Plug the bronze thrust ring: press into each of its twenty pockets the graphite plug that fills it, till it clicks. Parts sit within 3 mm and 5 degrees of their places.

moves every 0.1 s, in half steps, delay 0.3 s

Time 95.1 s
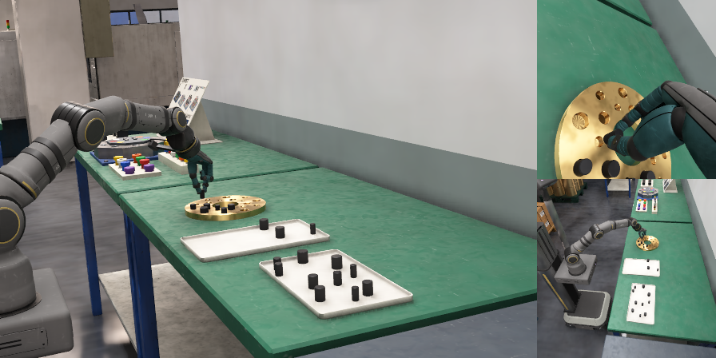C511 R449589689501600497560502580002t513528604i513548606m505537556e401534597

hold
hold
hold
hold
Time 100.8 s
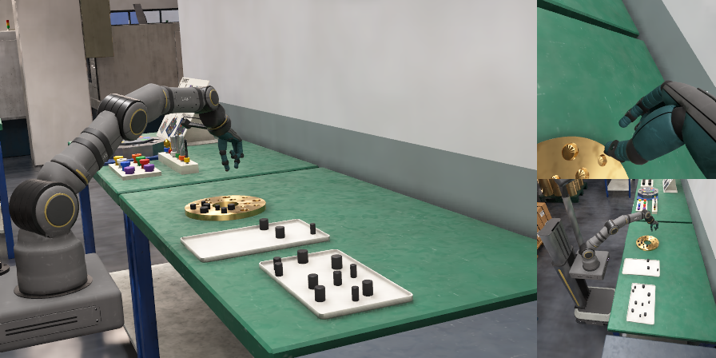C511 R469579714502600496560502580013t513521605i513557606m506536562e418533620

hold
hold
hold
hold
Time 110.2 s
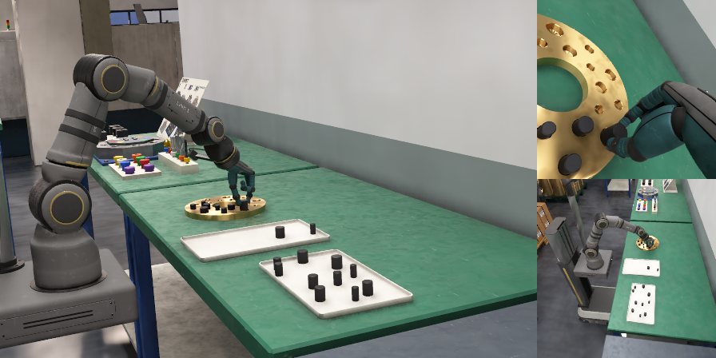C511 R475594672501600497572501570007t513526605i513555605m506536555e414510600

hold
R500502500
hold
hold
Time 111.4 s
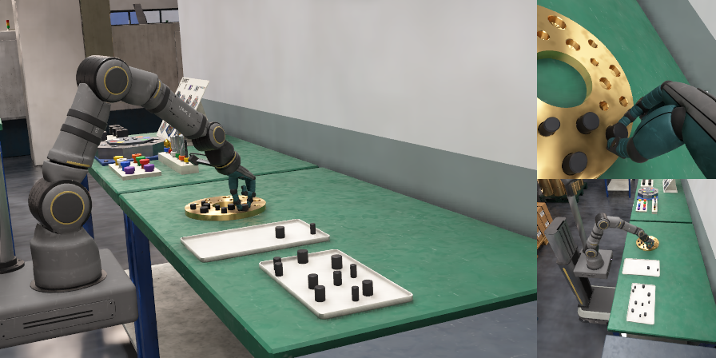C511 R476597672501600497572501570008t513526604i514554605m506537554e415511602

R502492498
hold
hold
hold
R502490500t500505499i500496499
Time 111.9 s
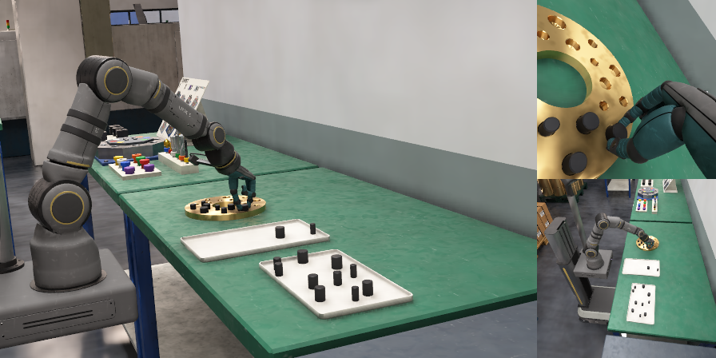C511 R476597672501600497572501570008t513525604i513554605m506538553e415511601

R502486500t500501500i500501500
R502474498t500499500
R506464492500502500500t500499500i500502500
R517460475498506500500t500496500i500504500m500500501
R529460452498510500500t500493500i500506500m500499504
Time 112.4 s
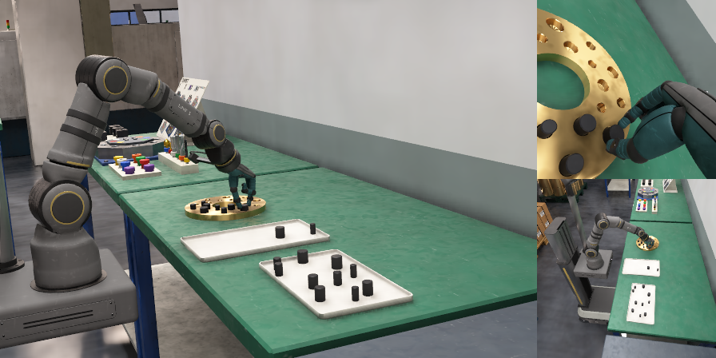C511 R476595672501600497572501570009t512524605i513554605m506538553e415511601

R542468429500514500500m500498506
R551474415500516500500m500499506
R553482403500516502500m499500505
R550488395500516502500
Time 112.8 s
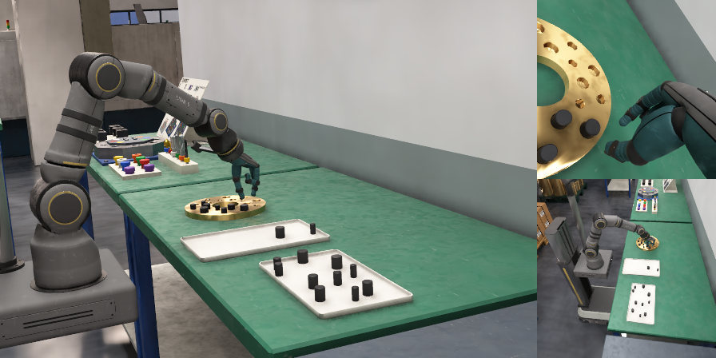C511 R480588667501600496575501566015t512520605i513559605m506537555e412509598

R544492387500518500500m500500502
R537496384500518500500
R532498386500516500500i499500500m500500501
R526504394498516500500
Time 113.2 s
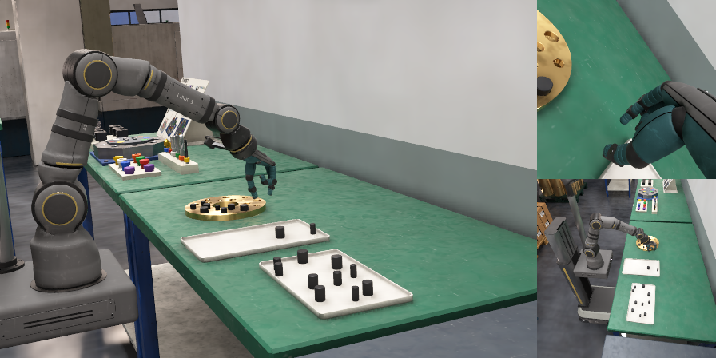C511 R489584648500600497581502558019t512518605i513561605m505537561e411508592

R519506411498514500500
R512510429500512500500
R509512447500508500500
R508514463500506500500
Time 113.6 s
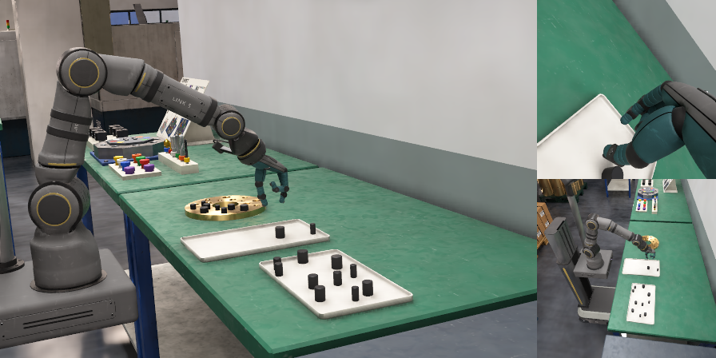C511 R495585628500600497587501549019t512518605i513561605m505537562e408506588

R507516480
R503516490
R502514496
R502510500
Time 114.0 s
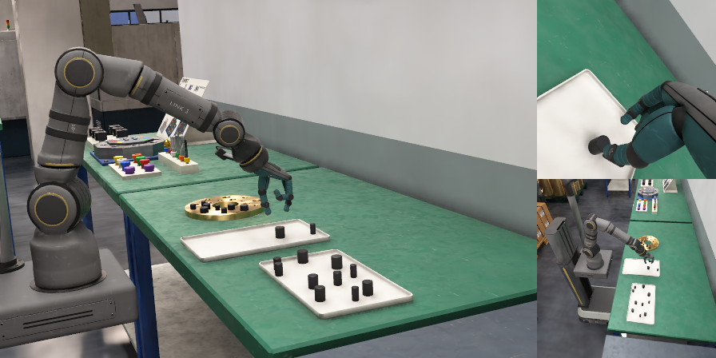C511 R496587618500600497590501544019t512518605i512561605m505537562e407506586

R502506500
R502504500
R502502500
hold
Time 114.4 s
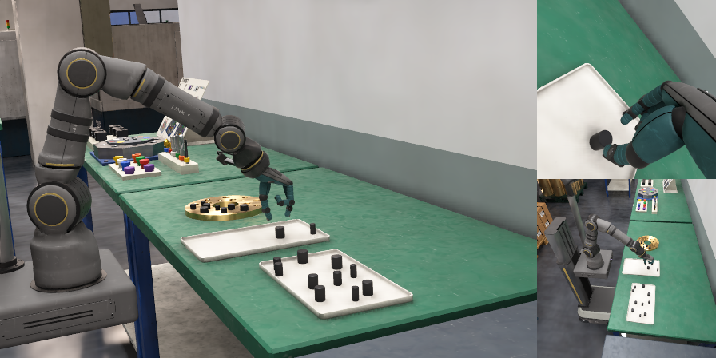C511 R497589618500600497590501544019t512518605i512561605m505537562e409507586

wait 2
R500508500
R500516498
R502524498
R502524498
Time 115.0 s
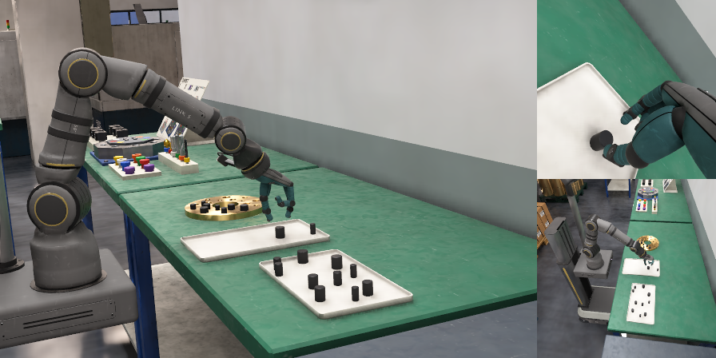C511 R497590618500600497590501544019t512518605i512561605m505537562e409507586

R502524500
R502520500
hold
R500504500
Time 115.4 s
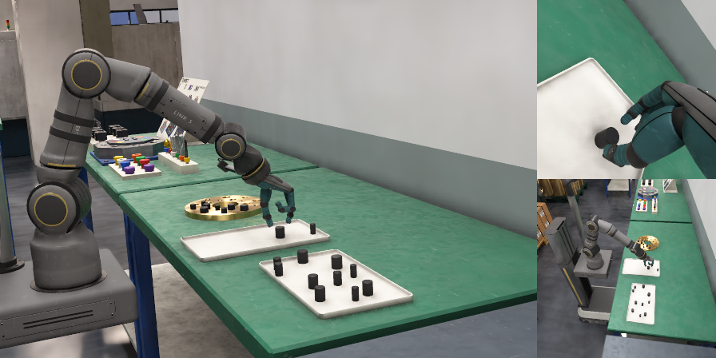C511 R497594618500600497590501544019t512518605i512561605m505537562e411507586

hold
R500500500
hold
Rt500506500i500495500
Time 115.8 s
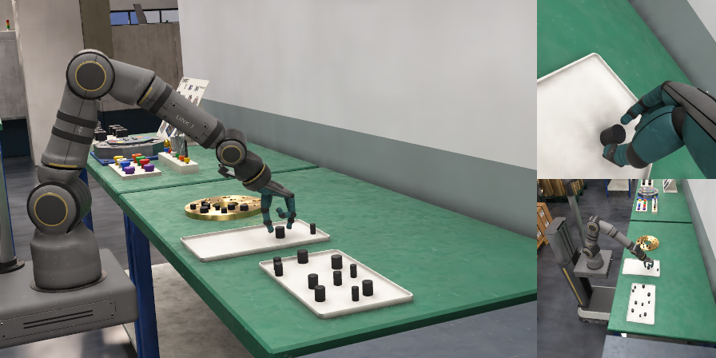C511 R497596618500600497590501544019t512518605i512561605m505537562e412508586

R502500500
Ri500494500
Rt500505500i500494500
Rt500504500i500494500
Rt500502500i500496500
R502496500t501503499i501495499
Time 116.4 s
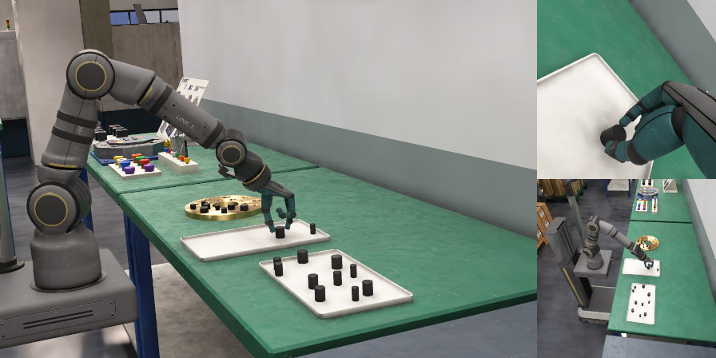C511 R497596618500600497590501544012t512523605i513557605m505537562e413508586

R500488500t501507498i501493498m500500497
R500474502
R502460506t500509498i501491498
R503456524500496500500m500500497
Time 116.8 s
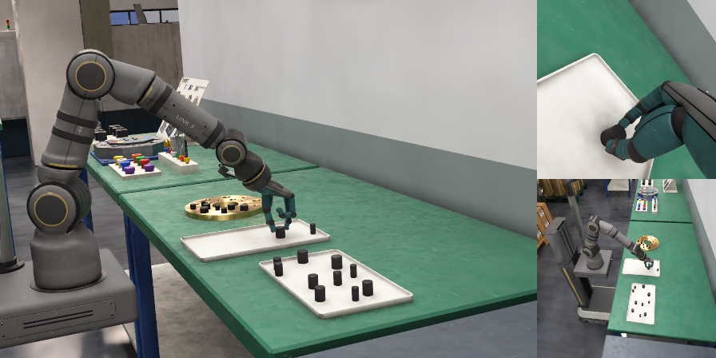C511 R497596618500600497590501544009t512524605i512554606m505537562e413508586

R503460552500494500500
R503468580498490500500m500500497
R504474598500490500500
R498480606500488500500
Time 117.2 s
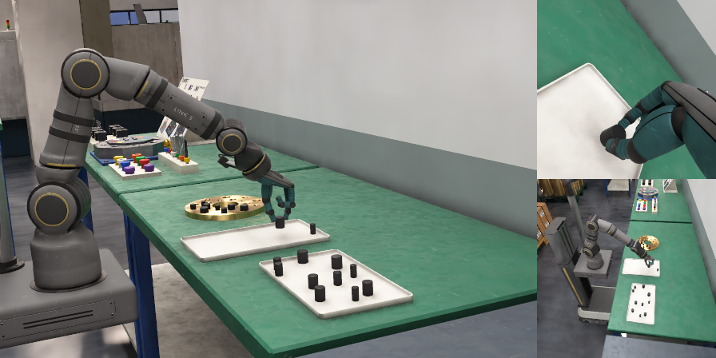C511 R497590619500600497590501545008t513524605i513553606m505537559e410507586

R490484611500488500500m500500498
R484490613500488500500
R481496615502488500500
R477498616502488500500
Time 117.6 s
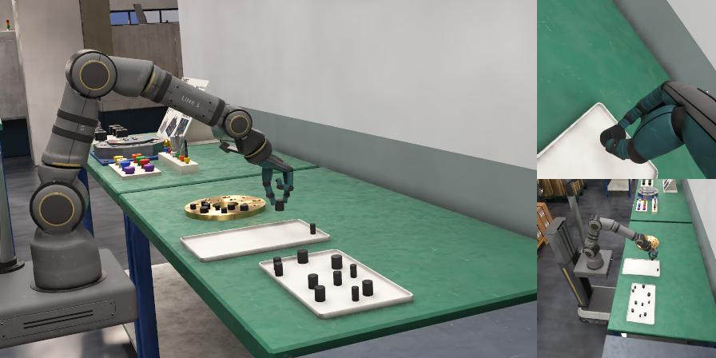C511 R498585636500600496586502550008t512524605i513553606m505537556e412508590

R474498612500488500500
R474498610500488500500
R476502608502488500500e524524543
R476504606502490500500e522528543
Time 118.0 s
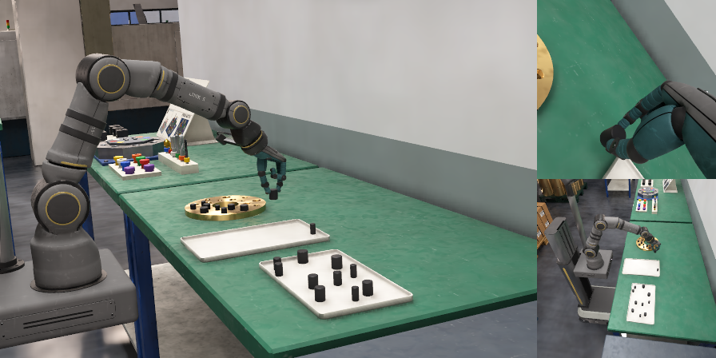C511 R494583658500600496582502557008t512524605i513553606m505537555e416511597

R474506600502490500500
R473508590500490500500
R474510576502492498500
R479512555502494498500
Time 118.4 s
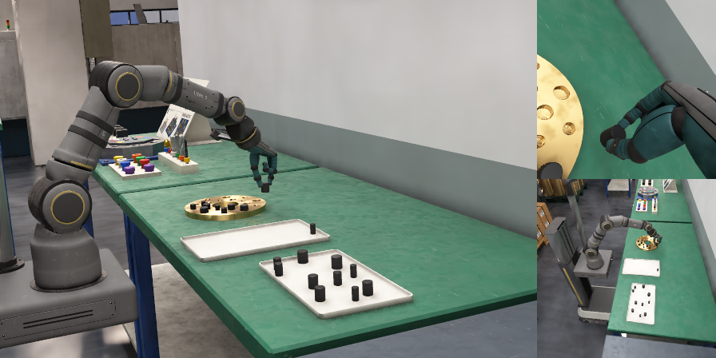C511 R489584679500600496578502563008t512524605i513553606m505537555e421515606

R484512537502496500500
R491514519500496500500
R498516508
R502516500
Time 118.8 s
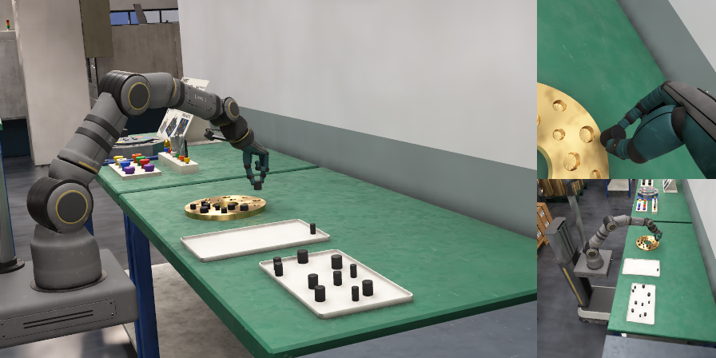C511 R484586694501600496574502567008t512524605i513553606m505537555e422520614

R504512496
R502508494
R502504496
hold
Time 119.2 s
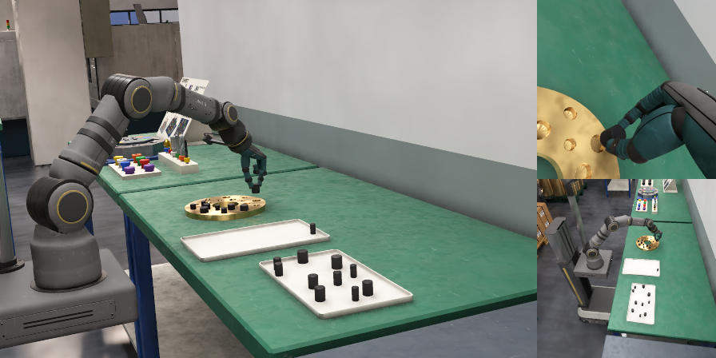C511 R483589697501600496573502568008t512524605i513553606m505537555e423522616

hold
R500506500
R500514500
R500518500
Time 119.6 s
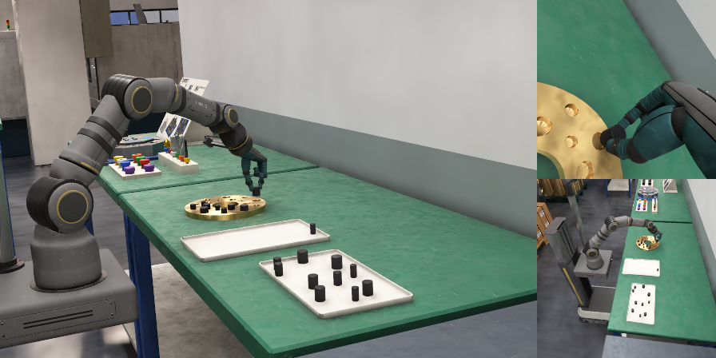C511 R483590697501600496573502568008t512524605i513553606m505537555e423522616

R502514500
R502508500
hold
hold
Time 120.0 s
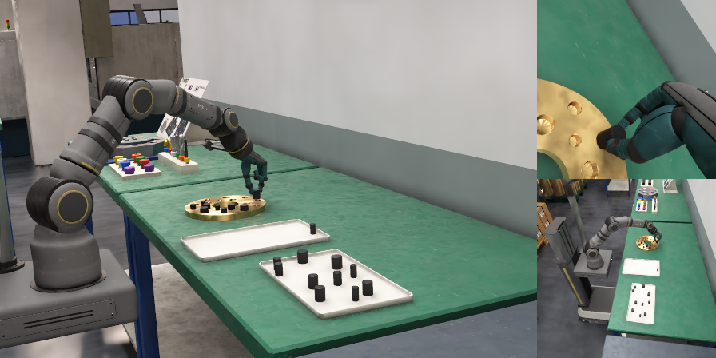C511 R483593697501600496573502568008t512524605i513553606m505537555e423523616

hold
R500500496
R500502496
R500504496
R500506498
R500508498
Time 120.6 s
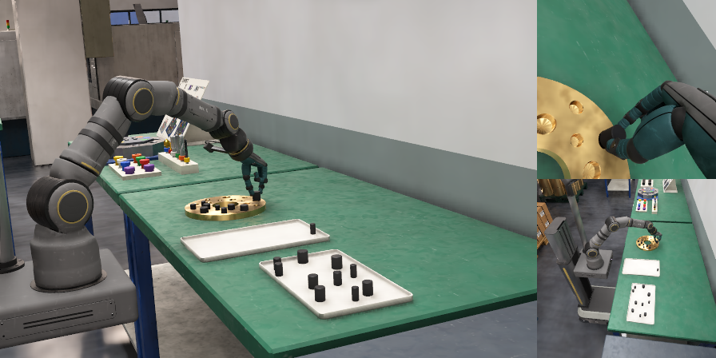C511 R483594697501600496573502568008t512524605i513553606m505537555e424523617

R500510498
R500506500
hold
hold
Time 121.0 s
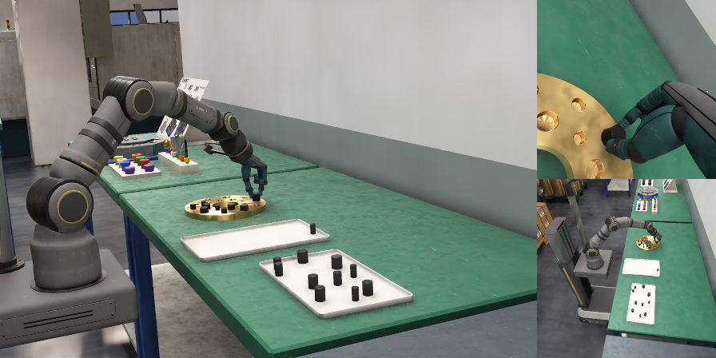C511 R483595697501600496573502568008t512524605i513553606m505537555e424523617

hold
R502500498t501510498i501490497m500501499
R500504498i502490496
R500506498m500501498
R500506500
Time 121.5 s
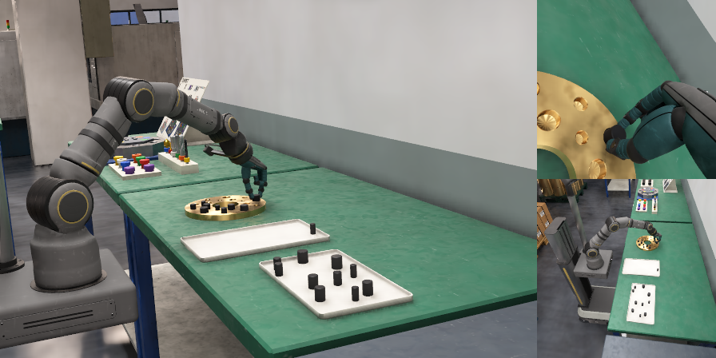C511 R483596697501600496573502568008t512524605i513553606m505537555e424523617

R500506500i501490497
R500504498
R500498498
R500492498
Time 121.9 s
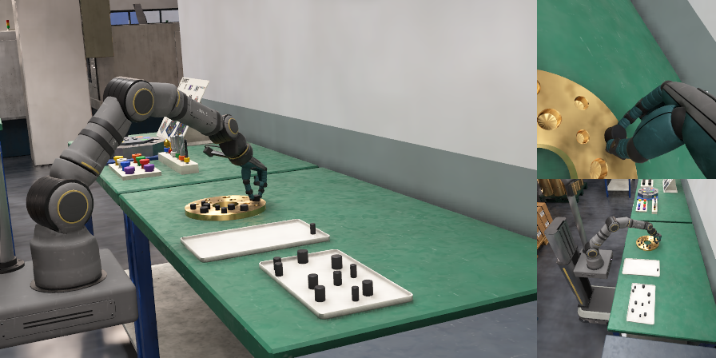C511 R483596697501600496573502568009t512524605i513552605m505538553e424524617

hold
Rt502511497
hold
hold
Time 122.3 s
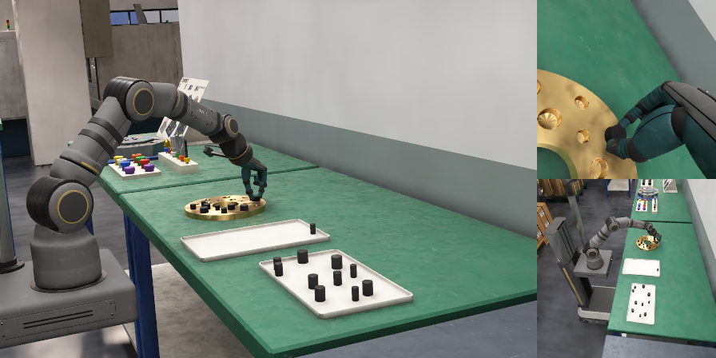C511 R483596697501600496573502568009t512525605i513553605m505538553e424523617

R500490498t501505499i501495499
R500484498t499500500i500499500
R502472496t500499500i500501500
R505466490500502500500t500498500i500502500
R514464471500506502500t500494500i500507500m500499504
R523466449500508502500t500494500m500499503
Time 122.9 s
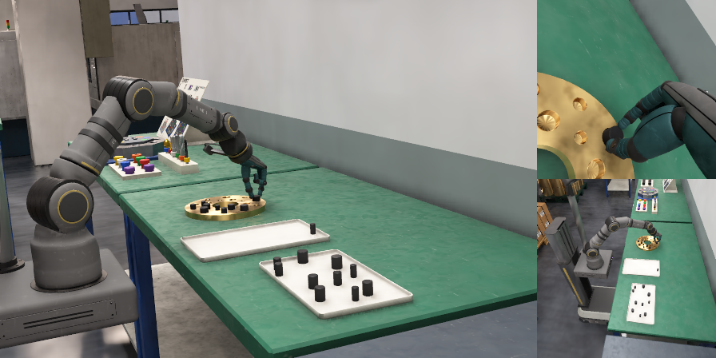C511 R483594697501600496573502569008t512525605i513553605m505538553e423523617

R534472422500510500500m500499506
R543478403500510500500t501498500m500500505
R548482393500512500500m500500505
R552486389500512500500m500500502
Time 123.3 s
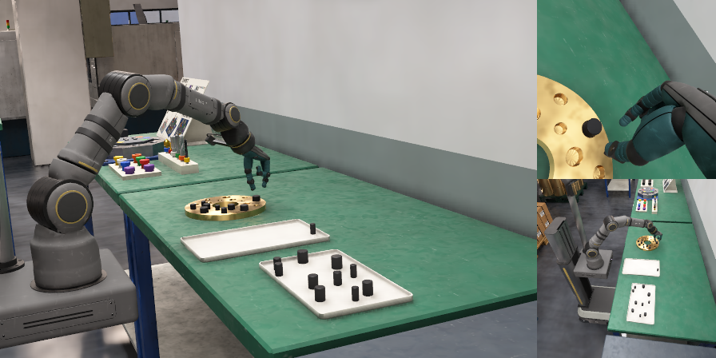C511 R486588690501600496575502566016t512520605i513559606m505537555e423520613

R550490385500512500500m500500502
R547492383500512500500
R544492385498514502500m500500502
R544494389498514502500
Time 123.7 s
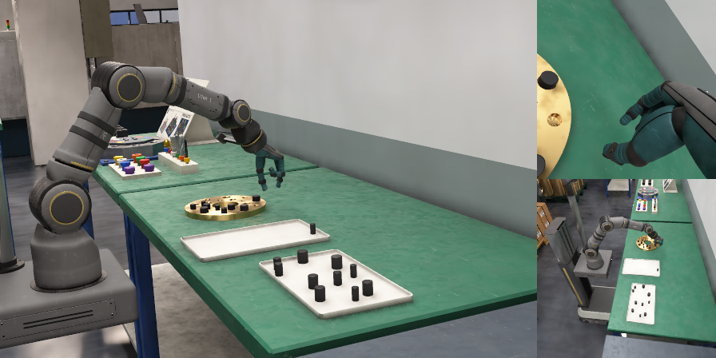C511 R495585670501600497580501560017t513519605i513560606m505537560e421515604

R544498391500514500500
R546502393500512500500
R544506399500512500500
R541510408498510500500
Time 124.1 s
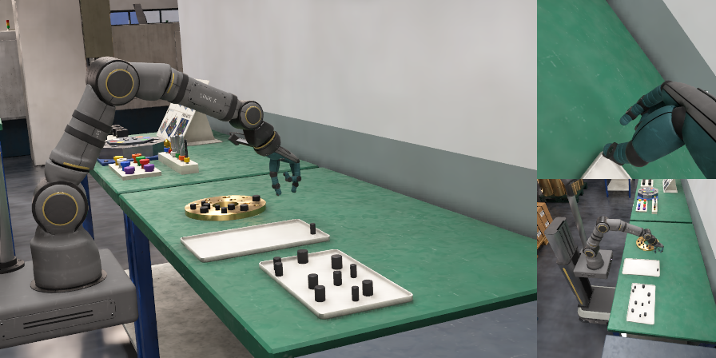C511 R503584649500600496585502553017t513518605i513560606m505537562e420512595

R535512420500510500500
R528512434500508500500
R521512451500506500500
R514512465500504500500
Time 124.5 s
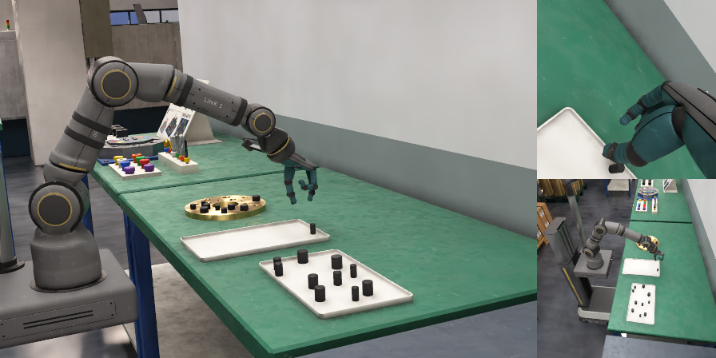C511 R511585630500600496589502546017t513518605i513560606m505537562e422512589

R507512480
R504514492500502500500
R500512500
R500510502
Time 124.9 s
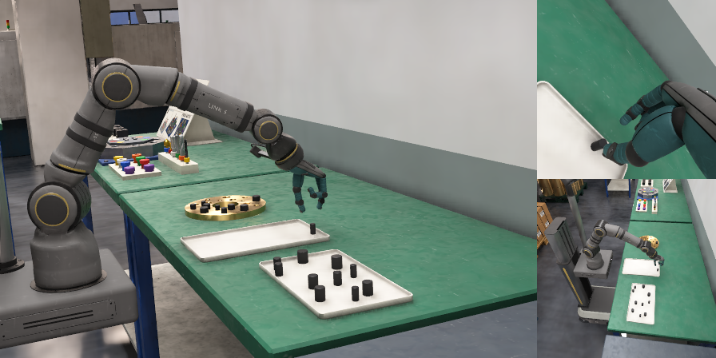C511 R515587622500600497590502543017t513518605i513560606m505537562e424513586

hold
R502502498
hold
hold
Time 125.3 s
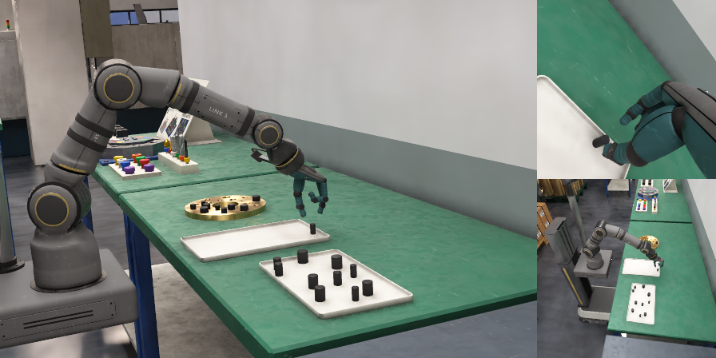C511 R515590621500600497591502542017t513518605i513560606m505537562e425514586

R500500500
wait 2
R500510500
R502520498
R502528498
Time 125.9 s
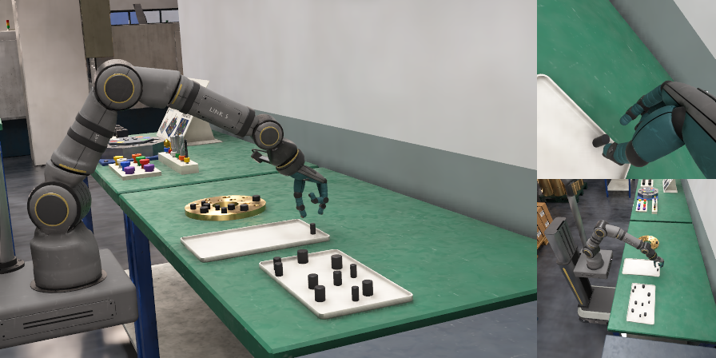C511 R515590621500600497591502542017t513518605i513560606m505537562e425514586

R502528498
R500522500
R500516500
R500510500
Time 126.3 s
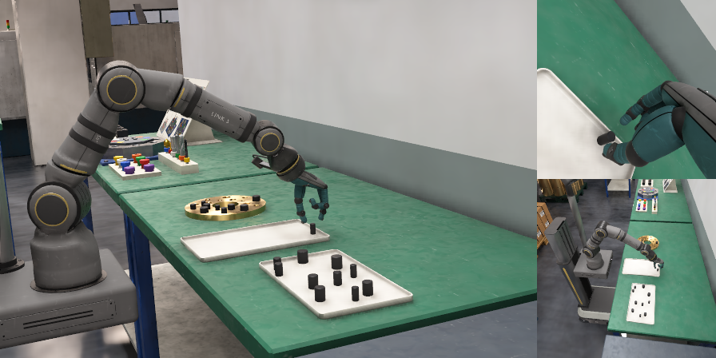C511 R515594621500600497591502542017t513518605i513560606m505537562e426514586

hold
hold
hold
Rt500507500i500494500
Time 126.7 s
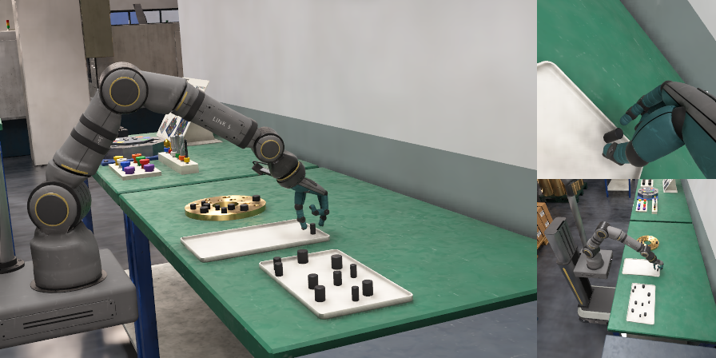C511 R515597621500600497591502542017t513518605i513560606m505537562e427515586

hold
Ri500494500
Rt500506500i500494500
Rt500506500i501494500
Rt500506500i501494500
Rt500506500i501494500
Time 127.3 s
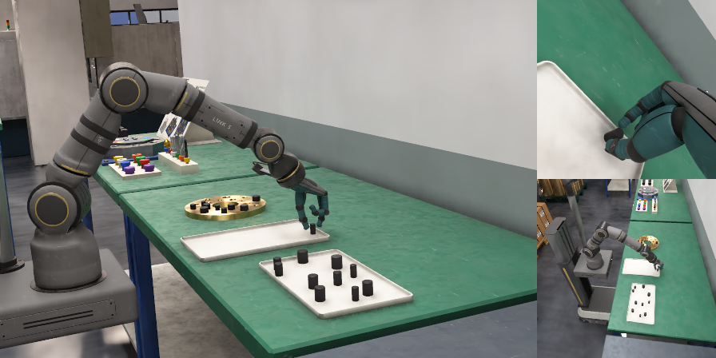C511 R515597621500600497591502542009t513524605i513555606m505537562e427515586

Rt500504499i500496499
Rt500507497i500493497m500500498
R500500500m500500497
R500494500t501510497i502491497
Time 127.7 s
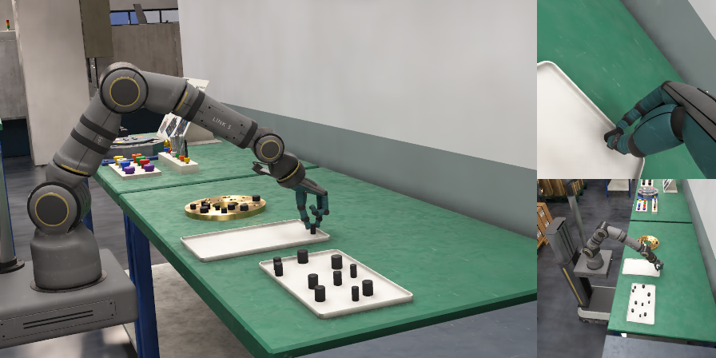C511 R515597621500600497591502542002t513529606i514550606m505537562e427515586

R500486498m500500497
R498472502498498500500
R498460506498496500500
R493452526500492500500m500500497
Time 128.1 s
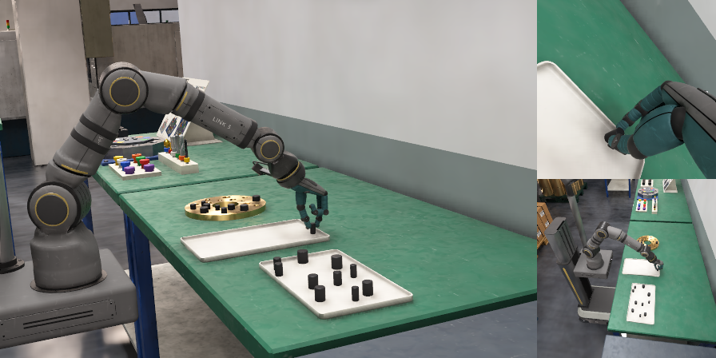C511 R515596621500600497591502542001t513529605i513549605m505537560e427515586

R485456551500486500500
R474466576500482500500
R463476592500478500500
R454484599500476500500
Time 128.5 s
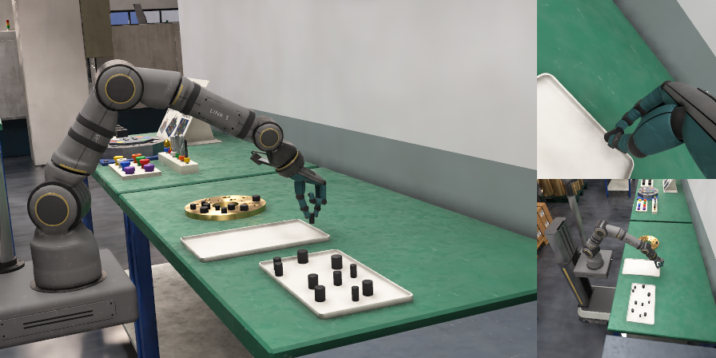C511 R515590623500600496590502544001t513530605i514549606m505537558e425514586

R444488601500474502500
R438490604502474502500
R436492604502474500500
R434496602502474500500
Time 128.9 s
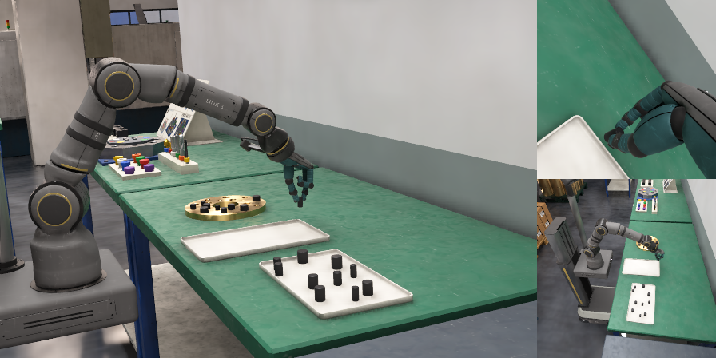C511 R508585639501600496583502556001t513530605i514550606m505537556e423513590

R429498598500474500500
R425502592500476500500
R425506586500476500500
R432510574500478500500
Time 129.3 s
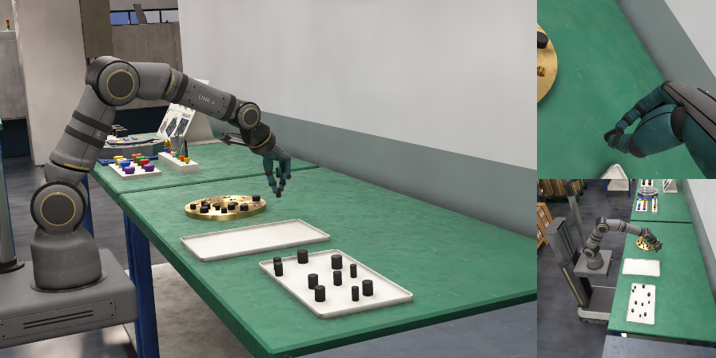C511 R496583658501600496572502570001t513530605i514550606m505537556e421512594

R441512559500482502500
R454512545502486502500
R468512530502490500500
R481514515500494500500
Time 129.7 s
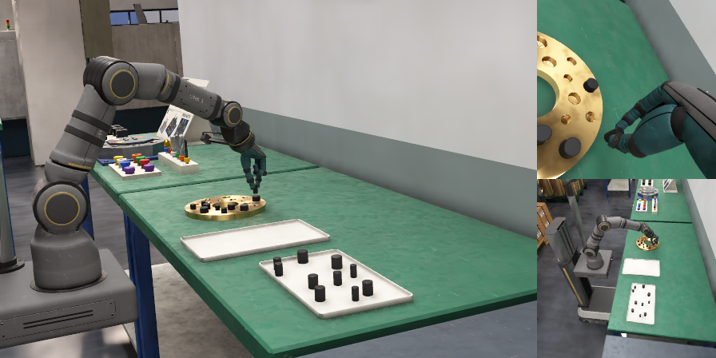C511 R482584675502600496560502580001t513530605i514550606m505537556e419512599

R492516504500496500500
R500514498t502508498i500491498
R502510496
R500508496
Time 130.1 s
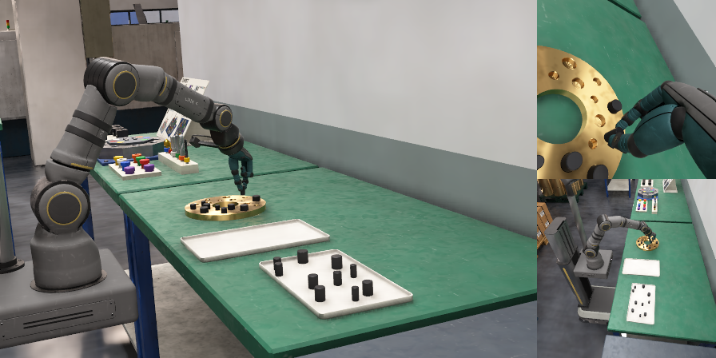C511 R475587682502600497554502584001t513530605i514550606m505537556e419513601

hold
hold
R502500498
hold
